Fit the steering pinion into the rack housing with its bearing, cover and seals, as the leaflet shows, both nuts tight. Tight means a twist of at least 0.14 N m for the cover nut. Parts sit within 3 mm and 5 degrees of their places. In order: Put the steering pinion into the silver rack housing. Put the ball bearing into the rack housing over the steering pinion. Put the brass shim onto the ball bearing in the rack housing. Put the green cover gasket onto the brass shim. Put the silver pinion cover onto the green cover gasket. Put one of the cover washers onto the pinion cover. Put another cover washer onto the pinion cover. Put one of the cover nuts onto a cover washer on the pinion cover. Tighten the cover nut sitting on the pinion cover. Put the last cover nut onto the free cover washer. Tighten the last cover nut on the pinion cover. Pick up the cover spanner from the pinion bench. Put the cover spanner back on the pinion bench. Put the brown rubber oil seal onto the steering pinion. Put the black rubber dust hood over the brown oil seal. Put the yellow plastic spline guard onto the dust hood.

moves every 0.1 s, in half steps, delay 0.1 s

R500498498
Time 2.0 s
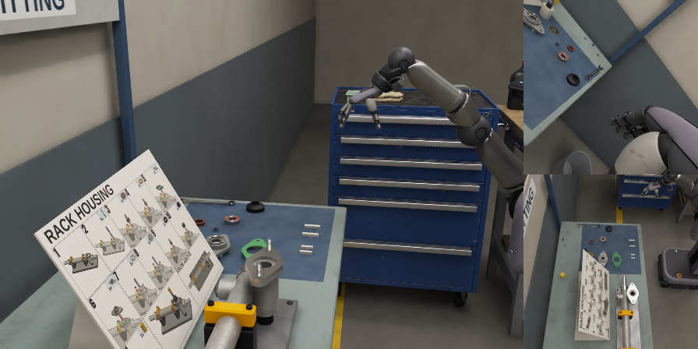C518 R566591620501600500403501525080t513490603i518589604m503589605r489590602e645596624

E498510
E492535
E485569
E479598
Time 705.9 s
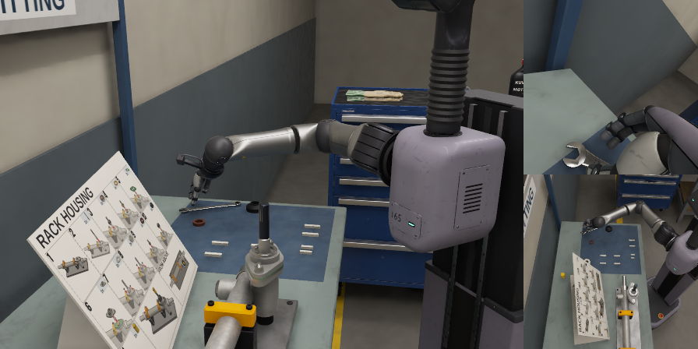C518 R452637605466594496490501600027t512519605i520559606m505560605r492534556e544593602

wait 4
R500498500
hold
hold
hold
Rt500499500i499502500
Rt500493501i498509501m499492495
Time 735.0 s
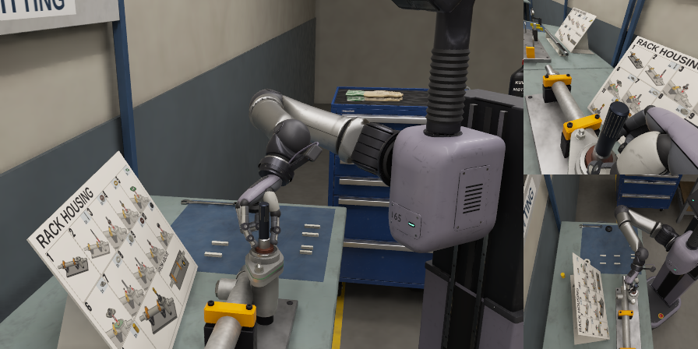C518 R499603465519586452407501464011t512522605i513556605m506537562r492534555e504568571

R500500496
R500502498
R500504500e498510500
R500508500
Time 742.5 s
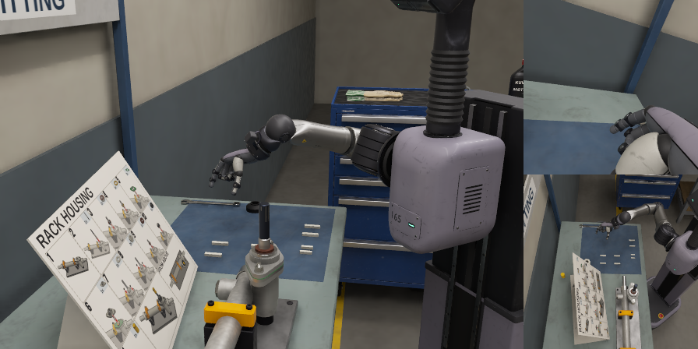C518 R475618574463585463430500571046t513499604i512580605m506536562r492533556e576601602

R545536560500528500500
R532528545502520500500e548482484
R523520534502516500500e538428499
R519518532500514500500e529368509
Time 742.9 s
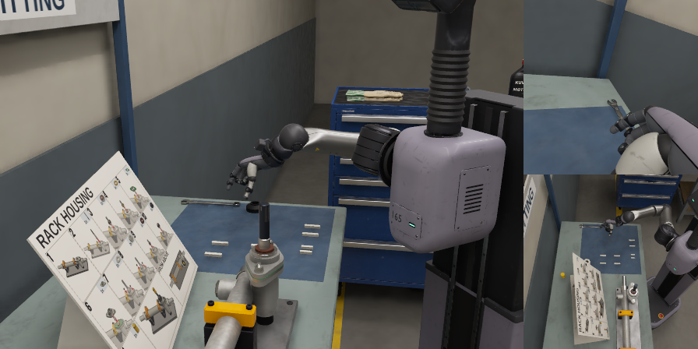C518 R483624586458585470442500582046t513499604i512580605m506536562r492533556e588602597

R519516530500512500500e510324505
R519514530500512500500e483300492
R517516530500512500500e452296478
R517518530500514498500e429320467
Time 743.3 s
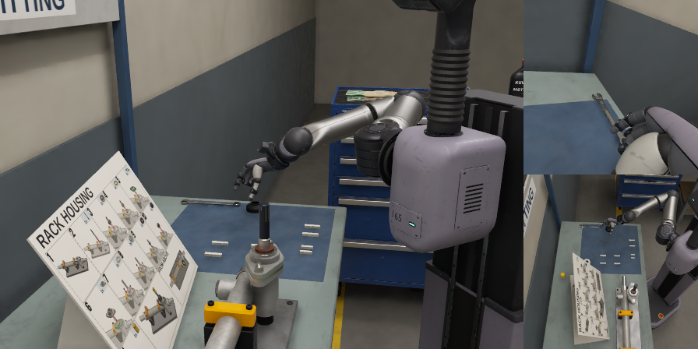C518 R487627592455585474449500586046t513499604i512580605m506536562r492533556e591574598

R517520530500514498500e423362465
R519520534500514500500e423396465
R525522538500512500500e425418465
R529524539498508500500e448452477
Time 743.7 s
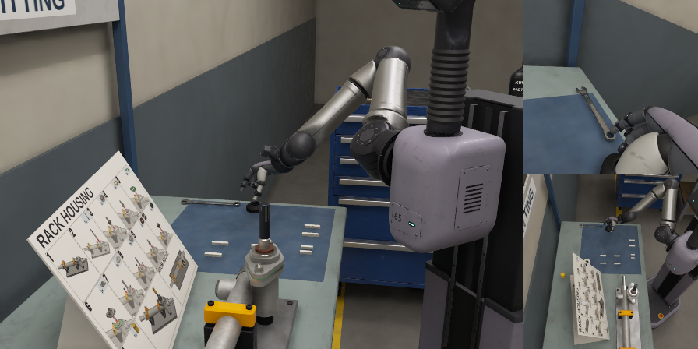C518 R490631599453586478457500590046t513499604i512580605m506536562r492533556e579546592

R525520534
R518514526500502500500
R511508515
hold
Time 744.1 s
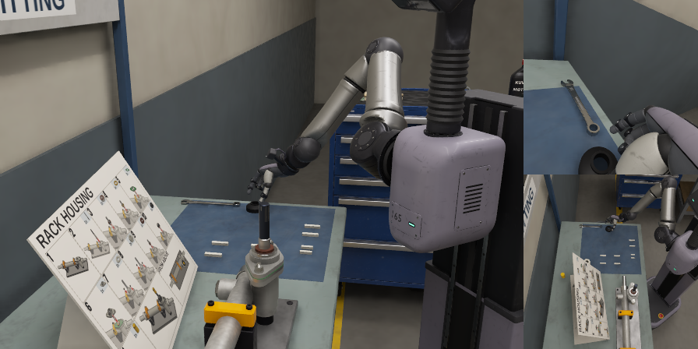C518 R494635605453585478459501591046t513499604i512580605m506536562r492533556e573541589

R500500498
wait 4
R498498498
R498496498
hold
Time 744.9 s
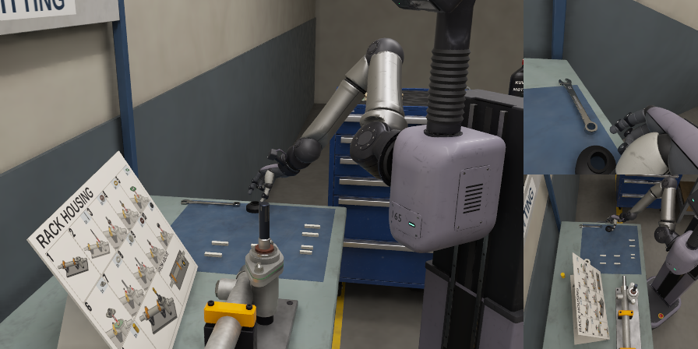C518 R494635605453586478459501591046t513499604i512580605m506536562r492533556e573542590

hold
hold
R498508500t500501500i500499500
R498516500
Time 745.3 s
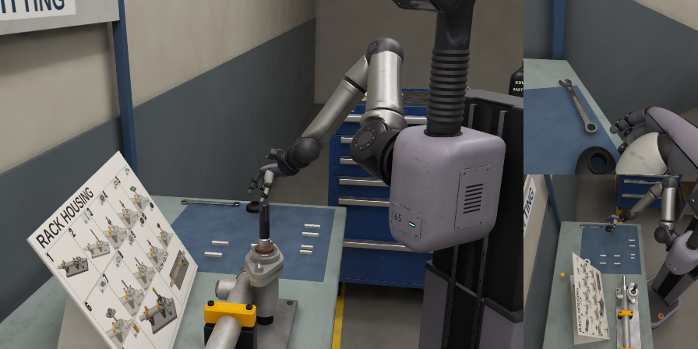C518 R494635605453586478459500591046t513499604i512580605m506536562r492533556e573541589

R496524502t500505501i500495501m500500499r500500499
R498524500t500502500i500498500m499500500
R500524500t500504500i500496500
R502520500t500507500i501493500m500500498r500500498
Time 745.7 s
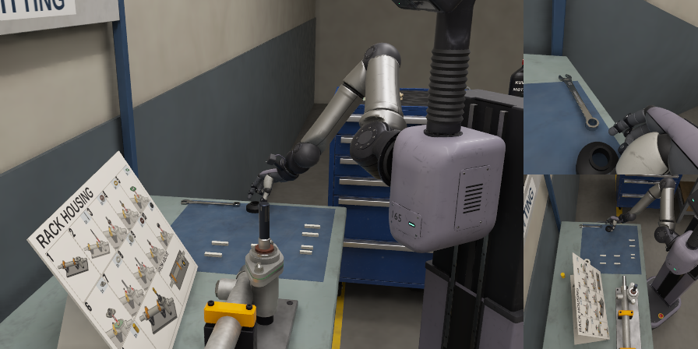C518 R494639606453586478459501591041t513502605i512576606m505536562r492533555e572545592

R502516500t500499500i500501500m500500501r500500501
R500512500
Rm500500501
R500504498
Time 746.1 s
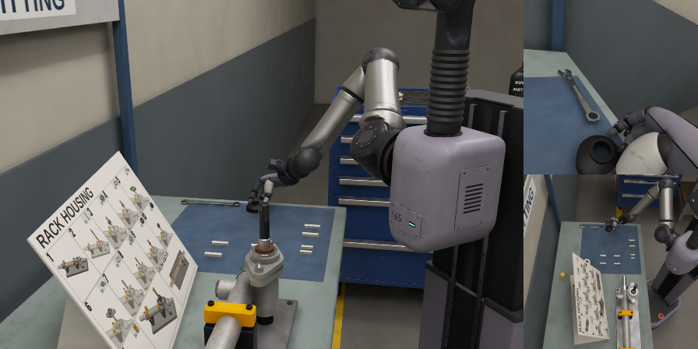C518 R494642606453586478459501591040t513503605i512576606m505536563r492533556e572548594

R500500498
hold
Rt500503500i500497500
Ri500496500
Rt500503500i500496500
Rt499503500i500496500
Ri500496500
Rt500503500i500496500
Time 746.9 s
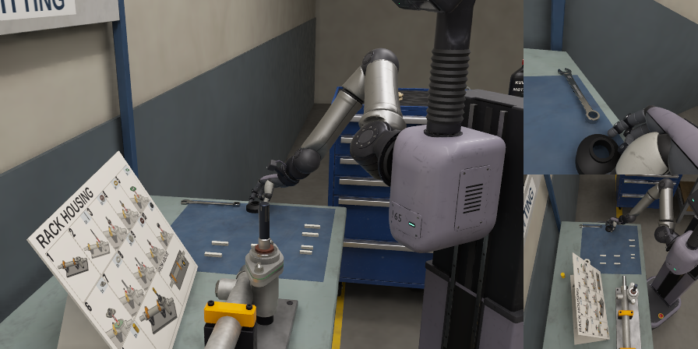C518 R494642606453586478459501591036t513505605i512572606m505536562r492533556e572548594

Rt500503500i500496500
Rt500503500i500496500
Rt500499500i500495500
Rt500502500i501497500r500500499
Rt500507499i501494499m500500498r500500498
Rt500510499i501493499m500500497r500500497
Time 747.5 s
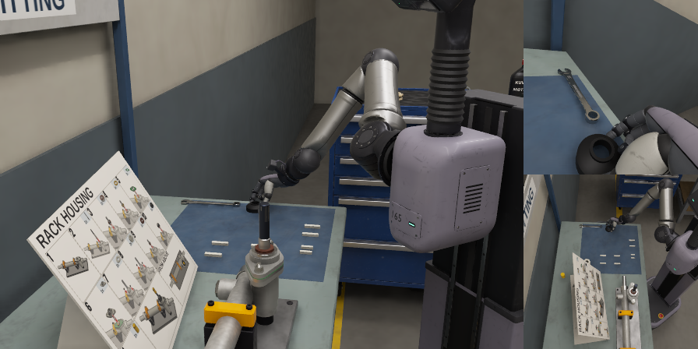C518 R494642606453586478459501591033t513506605i512567606m505536562r492533556e572548594

Rt500511499i500492499
Ri500491499m500500497r500500498
Rr500500498
Ri501490499m500500497r500500498
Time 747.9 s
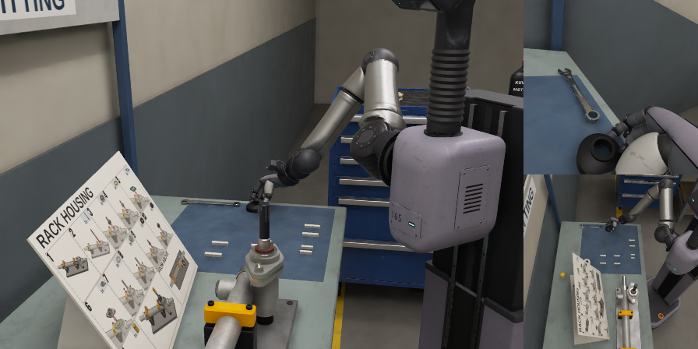C518 R494642606453586478459501591030t513508604i512567605m505536559r492533553e572548594

hold
Rm500500497r500500498
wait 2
R498496498m500501498r500501498
R498492496
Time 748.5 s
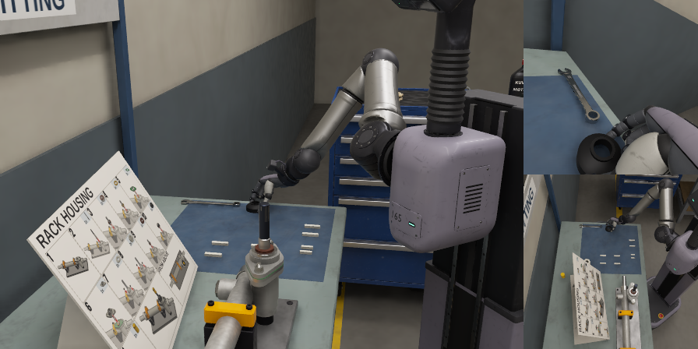C518 R494642606453586478459501591030t513508604i512566605m505537554r492534549e572548594

R498484496
R498478496
R498472498r499501499
R498472498
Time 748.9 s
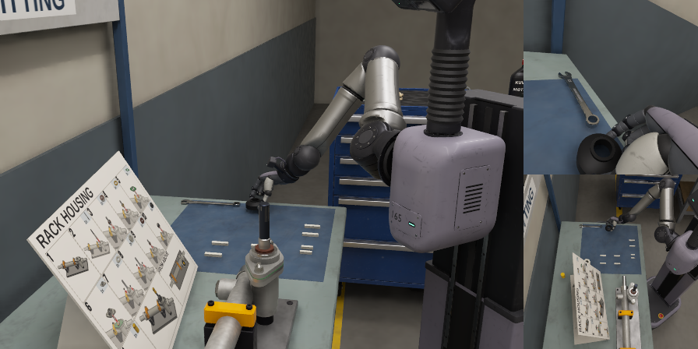C518 R494640606453586479459500591031t513508604i512566605m505537553r492535548e572546593

R500480498
R500490498
hold
hold
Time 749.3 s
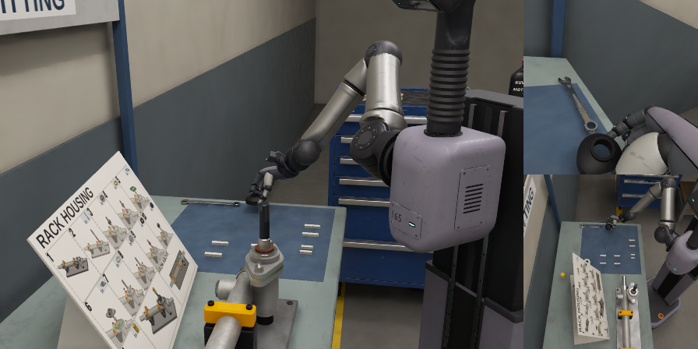C518 R494637606453586478459501591031t513508604i512566605m505537553r491535547e573543591

R489494491
R476492482500498500500
R459488470500496500500
R449486461502494500500
R442478453502490500500
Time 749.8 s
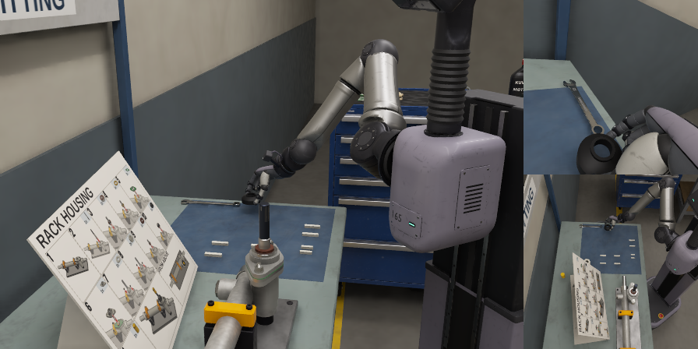C518 R490635604453586478458501591031t513508604i512566605m505537553r491535547e570542591

R441470442502484500500
R446460431500478502500
R451454421500474502500
R457450418500470500500
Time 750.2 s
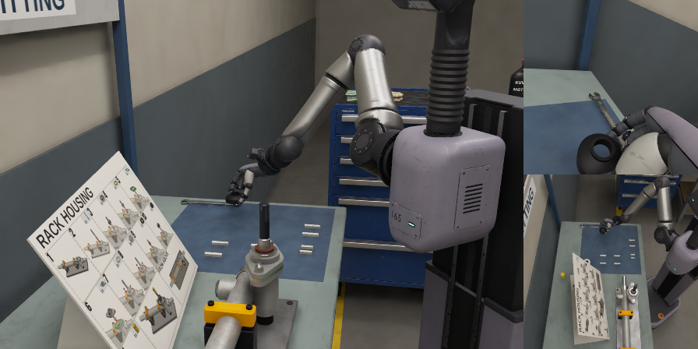C518 R480631594455586475450500587031t513508604i512566605m505537553r491535547e562539589

R459450416500468500500
R460448414500468500500
R458448414500468500500e485474470
R462446410500468500500e495486484
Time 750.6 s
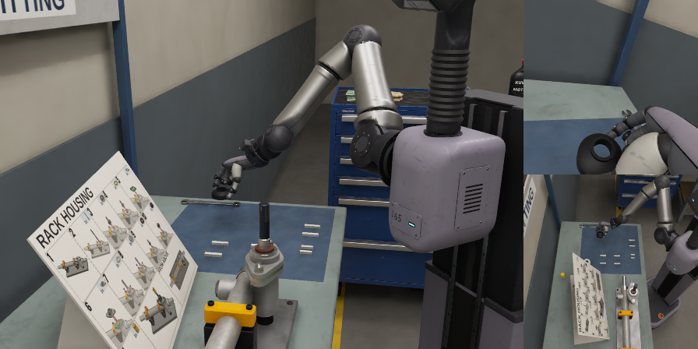C518 R472622579461586467435500576031t513508604i512566605m505537553r491535547e558533583

R470444407500468502500e506496497
R482444406498468502500e516502505
R493448405498468500500e516504505
R497450403500466500500e510502503
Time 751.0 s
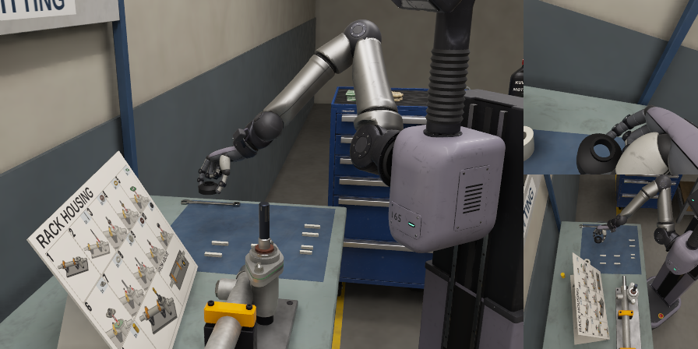C518 R467612562468586460421499561031t513508604i512566605m505537553r491535547e558530580

R499452403500466500500e502498498
R497450403500466500500e496498500
R498450409498470500500e494524528
R498462434498478500500e486600591
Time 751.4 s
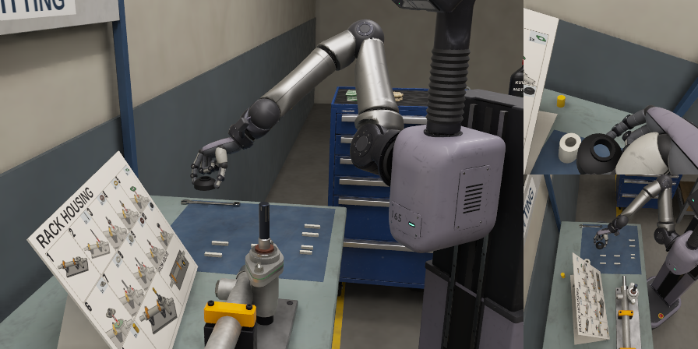C518 R466603544477586454410500544031t513508604i512566605m505537553r491535547e559530580

R500474452498482500500e469658620
R499484462500486500500e460640591
R499486464502488500500e462584543
R499484464502490500500t502509500r500501500e468544517
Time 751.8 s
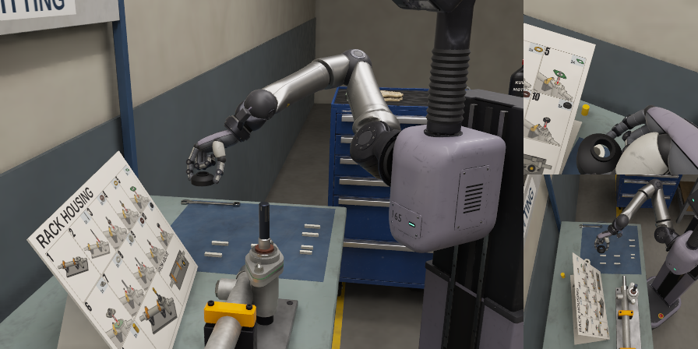C518 R466598534483585450405500532031t513508604i512566605m505537553r491535547e555551596

R499484468500490500500e471542513
R499484470500490500500e465552513
R500478454500484500500
R504468430500476500500
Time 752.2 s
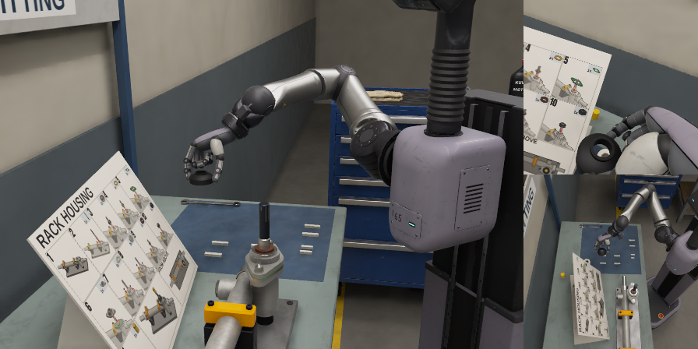C518 R466595528487586450403500526031t514508605i512566605m505537553r491536547e548560599

R504458412500470500500
R505454404500468500500t500510499i501491499
R511458401500468500500e386570446
R523464400500468500500
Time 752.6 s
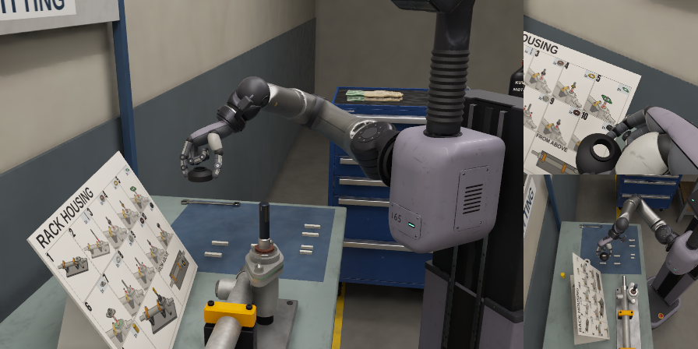C518 R467588514495586449400500509031t514508605i513566605m505537553r491536547e530578597

R537472401500470500500
R547480404500470502500
R553484404500472502500
R555486405500472500500
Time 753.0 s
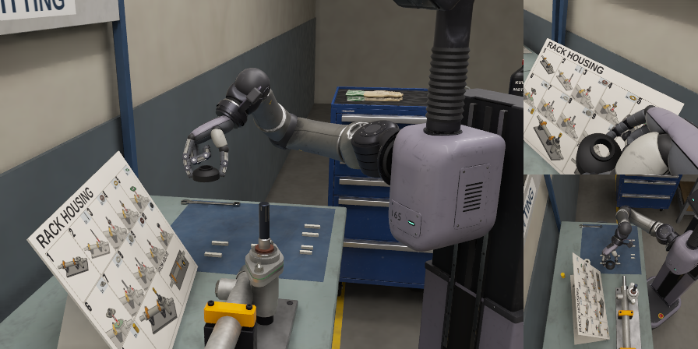C518 R473583497505586449400500490030t514508604i513566605m505537553r491536547e513586585

R557486405500472500500t499509500
R557486405500472500500
R558490411500476500500
R559496421498480500500
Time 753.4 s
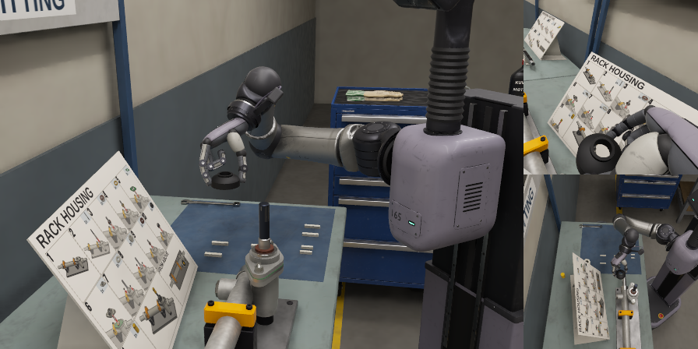C518 R483580480514586451404500473031t513508605i513566605m505537553r491536547e502588571

R558502439
R556504457500494500500
R547504470500498500500
R536502479
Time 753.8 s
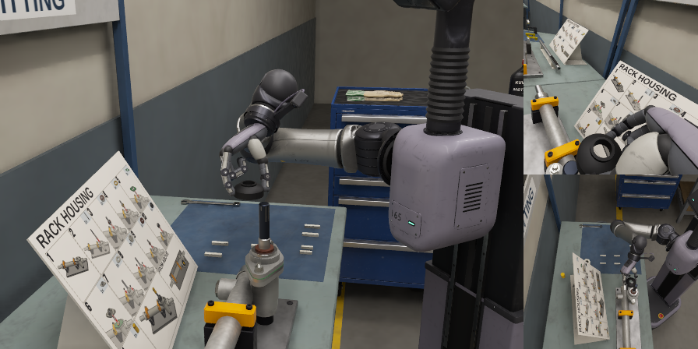C518 R494581468518586452407500464031t512508605i513566605m505537553r491536547e497587560

R521500488
hold
hold
R502500498
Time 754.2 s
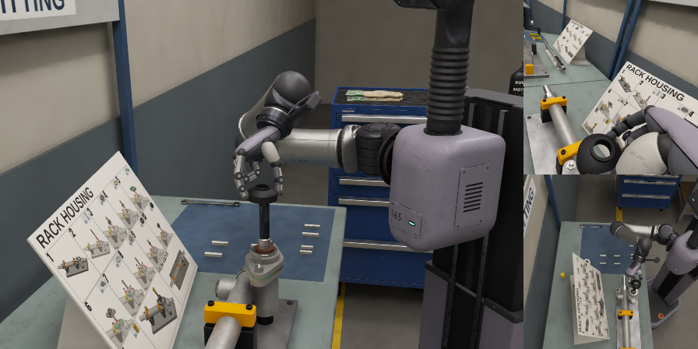C518 R498581465518586452407500464031t512508605i513566605m505537553r491536547e495586558

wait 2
Rt502510499
hold
R504500496
Re518438542
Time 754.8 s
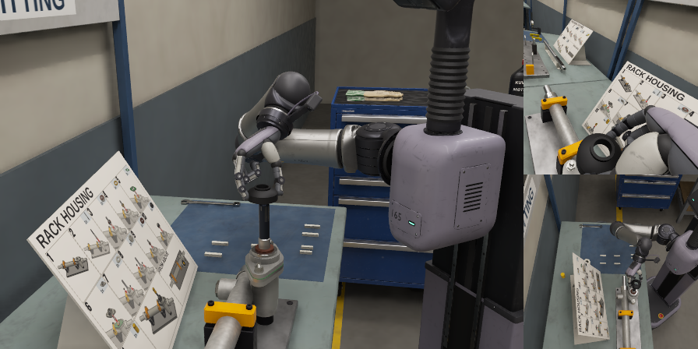C518 R498581465518586452407500464030t513509605i513566605m505537553r491536547e495586558

hold
Rt500509499
R502498500
hold
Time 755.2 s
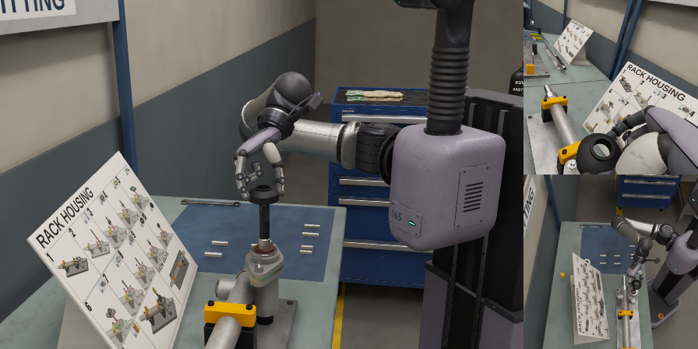C518 R499581465518586452407499464030t514508604i513566605m505537553r491536547e497578562

R500502498
R504506500
R506512501
R504516498
